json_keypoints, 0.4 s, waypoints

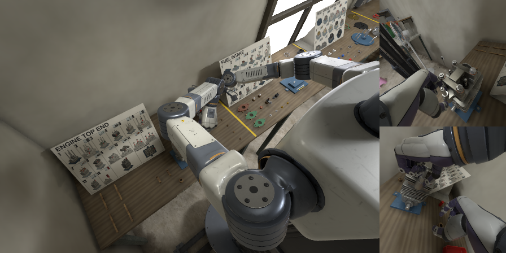R 541 -53 148, -1 24 -97, 27 94 23, 16, tips 23 25 125, 21 67 126, 7 44 74, -10 40 66, -21 39 60. L 446 41 186, 16 30 -94, 89 -46 1, 10, tips 9 -26 123, 21 -60 125, 6 -43 74, -9 -40 66, -22 -40 60. Base. Camera 88 344 950, 44 -31 -84, -58 -82 0
{"right": {"points": [542.6, -81.6, 264.1, 536.4, -69.8, 143.5, 546.1, -36.3, 151.6], "thumb": [23.2, 24.8, 125.0], "index": [20.5, 67.4, 125.9], "middle": [6.6, 44.0, 74.3], "ring": [-10.0, 40.2, 65.9], "little": [-21.3, 38.7, 59.7]}, "left": {"points": [427.3, 5.8, 299.6, 459.5, 34.3, 186.5, 432.6, 48.1, 186.4], "thumb": [9.0, -26.2, 123.2], "index": [21.1, -59.6, 124.6], "middle": [6.4, -43.1, 73.9], "ring": [-9.5, -39.8, 66.3], "little": [-21.8, -39.5, 59.7]}, "base": [0.0, 0.0, 0.000]}

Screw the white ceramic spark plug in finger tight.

{"right": {"points": [542.8, -82.9, 264.0, 536.7, -70.8, 143.4, 546.2, -37.6, 151.5], "thumb": [23.1, 25.0, 125.0], "middle": [6.5, 44.0, 74.4], "ring": [-10.2, 39.9, 65.2], "little": [-20.8, 38.7, 59.7]}, "left": {"points": [426.8, 2.6, 300.8, 459.2, 27.9, 186.9, 429.7, 43.4, 186.8], "thumb": [8.8, -26.4, 123.0], "index": [20.9, -67.0, 125.1], "middle": [6.4, -43.1, 73.8], "ring": [-9.5, -39.9, 66.2], "little": [-21.6, -39.5, 59.7]}, "base": [0.0, -0.1, 0.000]}
